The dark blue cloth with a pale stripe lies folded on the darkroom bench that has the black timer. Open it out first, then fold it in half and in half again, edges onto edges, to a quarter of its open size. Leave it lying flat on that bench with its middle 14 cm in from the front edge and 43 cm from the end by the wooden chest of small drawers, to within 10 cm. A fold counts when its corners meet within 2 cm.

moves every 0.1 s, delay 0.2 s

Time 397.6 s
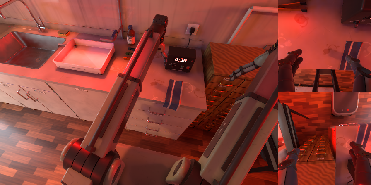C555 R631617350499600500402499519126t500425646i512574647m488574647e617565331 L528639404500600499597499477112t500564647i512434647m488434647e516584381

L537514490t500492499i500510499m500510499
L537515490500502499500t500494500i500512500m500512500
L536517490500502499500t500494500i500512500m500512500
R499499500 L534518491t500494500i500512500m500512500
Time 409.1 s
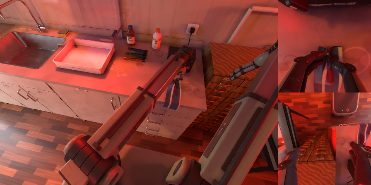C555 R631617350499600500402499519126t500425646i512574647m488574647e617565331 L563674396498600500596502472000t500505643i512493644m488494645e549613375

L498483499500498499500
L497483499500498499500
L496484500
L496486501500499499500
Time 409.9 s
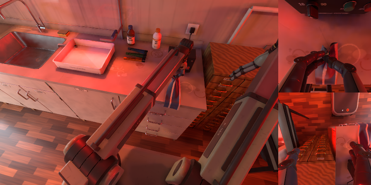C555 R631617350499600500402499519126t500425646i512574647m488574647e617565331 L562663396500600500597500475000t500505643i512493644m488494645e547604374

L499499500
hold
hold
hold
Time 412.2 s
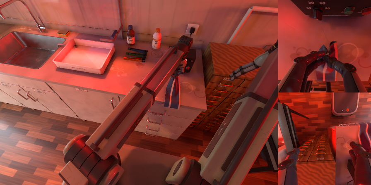C555 R631617350499600500402499519126t500425646i512574647m488574647e617565331 L560659396501600500597499477000t500505643i512493644m488494645e545601374

L489481499502500499500
L488479499502499500500
L486479499502499500500
L485478500502499500500
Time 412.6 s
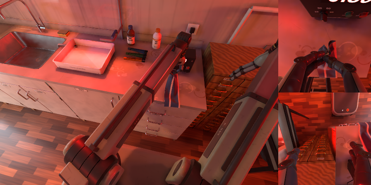C555 R631617350499600500402499519126t500425646i512574647m488574647e617565331 L557653395502600503597499477000t500505643i512493644m488494645e541596372

L484478500502499500500
L484478500503499500500
L484477499503499499500
L483478498503499499500
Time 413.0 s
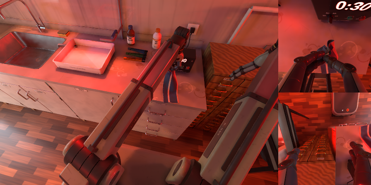C555 R631617350499600500402499519126t500425646i512574647m488574647e617565331 L552646395502600505598499478000t500505643i512493644m488494645e537590370

L482478498503499499500
L480479499503500499500
L479479499503500499500
L479479498504500500500
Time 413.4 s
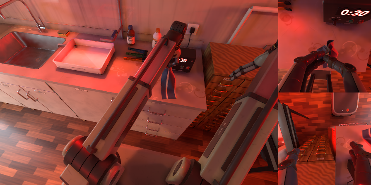C555 R631617350499600500402499519126t500425646i512574647m488574647e617565331 L546638395503600509598499479000t500505643i512493644m488494645e531584368

L479480498504500500500
L479479498504500500500
L478480499503500499500
L478480499503500499500
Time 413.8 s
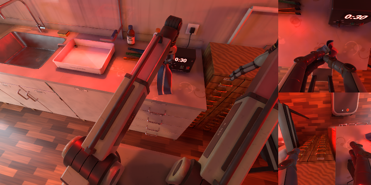C555 R631617350499600500402499519126t500425646i512574647m488574647e617565331 L538631394504599514598499479000t500505643i512493644m488494645e525578364

L478482500503500499500
L478483500503500500500
L479484499503500500500
L479485499503500500500
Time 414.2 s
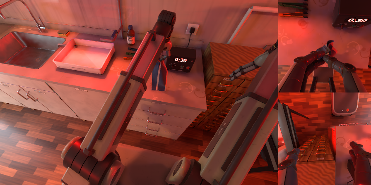C555 R631617350499600500402499519126t500425646i512574647m488574647e617565331 L531624394505598518598499479000t500505643i512493644m488494645e517573361

L480486499503500499500
L481488499503500499500
L483489499
L484490499502500500500
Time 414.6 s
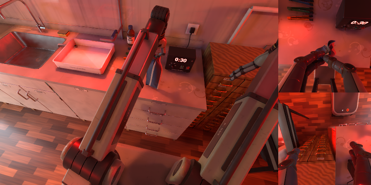C555 R631617350499600500402499519126t500425646i512574647m488574647e617565331 L524619394505597522598499479000t500505643i512493644m488494645e511570359

L485491499502500500500
L486493499502500500500
L490495500
hold
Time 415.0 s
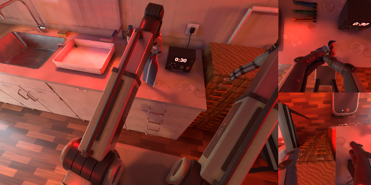C555 R631617350499600500402499519126t500425646i512574647m488574647e617565331 L518616393506597524598499479000t500505643i512493644m488494645e506567357

L499498500
hold
hold
hold
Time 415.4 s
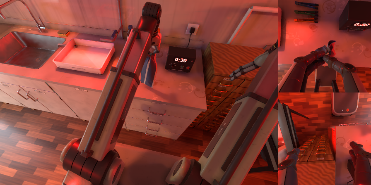C555 R631617350499600500402499519126t500425646i512574647m488574647e617565331 L516615393506597525598499479000t500505643i512493644m488495645e504567356

hold
Li500514494
Li500515494
Lm500508496
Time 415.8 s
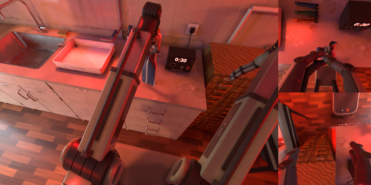C555 R631617350499600500402499519126t500425646i512574647m488574647e617565331 L516615393506597525598499479000t500503642i512493644m488500642e504567356

Li500515493
Lt500484491m500509496
Li500515493
hold
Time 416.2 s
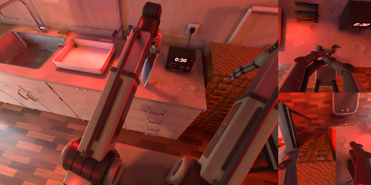C555 R631617350499600500402499519126t500425646i512574647m488574647e617565331 L516615393506597525598499479000t500503642i512493645m488500643e504567356

hold
Li500516492m500509495
hold
hold
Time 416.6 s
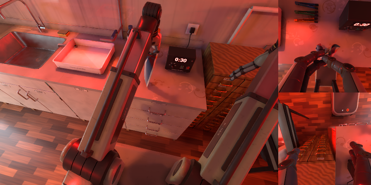C555 R631617350499600500402499519126t500425646i512574647m488574647e617565331 L516615393506597525598499479000t500503642i512493645m488500643e504567356

hold
hold
hold
hold
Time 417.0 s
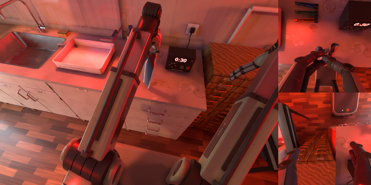C555 R631617350499600500402499519126t500425646i512574647m488574647e617565331 L516615393506597525598499479000t500503642i512493645m488500643e504567356

hold
hold
hold
hold
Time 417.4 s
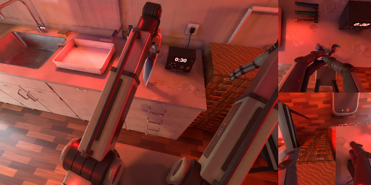C555 R631617350499600500402499519126t500425646i512574647m488574647e617565331 L516615393506597525598499479000t500503642i512493645m488500643e504567356

hold
hold
L500499499500497499500
L500499498499493498500
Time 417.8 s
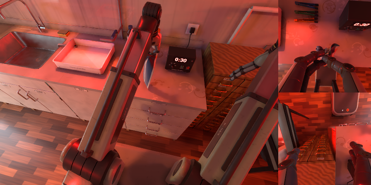C555 R631617350499600500402499519126t500425646i512574647m488574647e617565331 L516615393506597525598499479000t500503642i512493645m488500643e504567356

L499499496499490498500
L499499495498489498500
L499499495498488498500
L499500495498486498500
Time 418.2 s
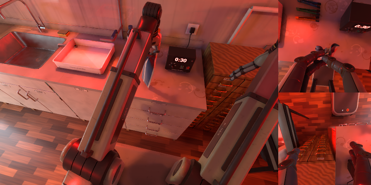C555 R631617350499600500402499519126t500425646i512574647m488574647e617565331 L516615392506597524599497487000t500503642i512493645m488500643e504567356

L499500495498484497500
L500500494498483497500
L500499494497483497500
L500499494497482497500
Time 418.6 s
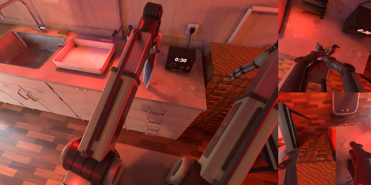C555 R631617350499600500402499519126t500425646i512574647m488574647e617565331 L516615391504597523600494505000t500503642i512493645m488500643e504566355

L499499494497482497500
L499499494498481496500
L499499493497481496500
L500499493497481496500
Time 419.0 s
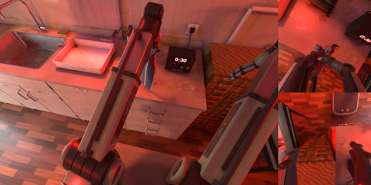C555 R631617350499600500402499519126t500425646i512574647m488574647e617565331 L516615389503598521596491527000t500503642i512493645m488500643e505566354

L500499493497481497500
L500499494497481497500
L500500494497482497500
L499500494498482497500
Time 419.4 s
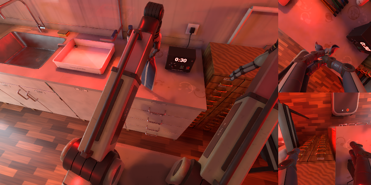C555 R631617350499600500402499519126t500425646i512574647m488574647e617565331 L516615386503598518586488549000t500503642i512493645m488500643e505566353

L499499494498483497500
L499499495498485497500
L500499496498486497500t500484491
L500499496498487498500
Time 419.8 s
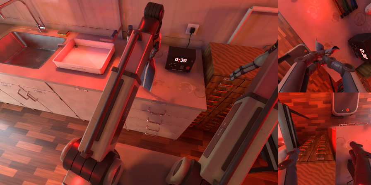C555 R631617350499600500402499519126t500425646i512574647m488574647e617565331 L515615384503599516573487567000t500502642i512493645m488500643e505566352

L500499496498489498500
L500499496498491498500m500510495
L499499498499494499500i500517492
L499499499
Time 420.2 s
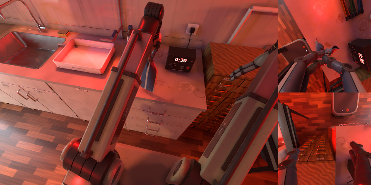C555 R631617350499600500402499519126t500425646i512574647m488574647e617565331 L515615383504599514562486577000t500502642i512493645m488500643e505566352

Lt500484490
hold
hold
hold
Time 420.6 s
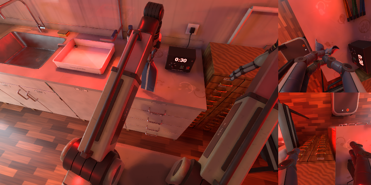C555 R631617350499600501402499519126t500425646i512574647m488574647e617565331 L515615382504599514559486580000t500502642i512493645m488500643e505566352

hold
hold
hold
hold
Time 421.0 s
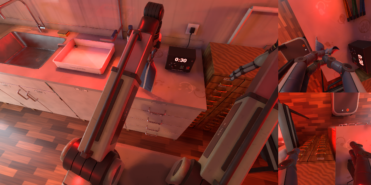C555 R631617350499600500402499519126t500425646i512574647m488574647e617565331 L515615382504599514559486580000t500502642i512493645m488500643e505566352

hold
hold
hold
L502503502
